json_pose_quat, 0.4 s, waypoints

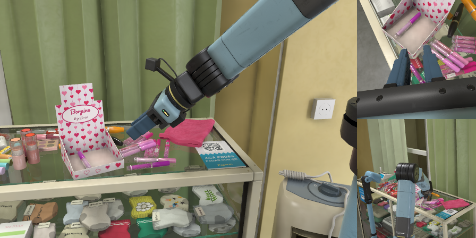R 256 679 1081, -22 72 -66, 90 41 15, 25. Camera -214 253 1324, 79 52 -33, 56 -83 3
{"arm": {"position": [0.256, 0.679, 1.081], "rotation": [0.307, -0.466, -0.782, -0.278], "gripper": 0.025}}

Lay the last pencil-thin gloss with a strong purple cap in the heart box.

{"arm": {"position": [0.310, 0.629, 1.068], "rotation": [0.321, -0.322, -0.882, -0.122]}}
